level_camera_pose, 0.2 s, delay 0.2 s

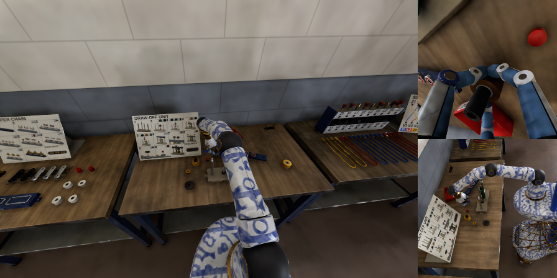R 57 713 626, 37 93 -8, -56 29 78, 31, tips 0 -8 145, 7 4 145, -47 28 146. Base. Camera 1620, 0 68 73, 100 0 0
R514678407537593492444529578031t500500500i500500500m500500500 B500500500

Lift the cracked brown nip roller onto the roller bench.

R514684407537593492444529578016t499503499i489500495m517491498
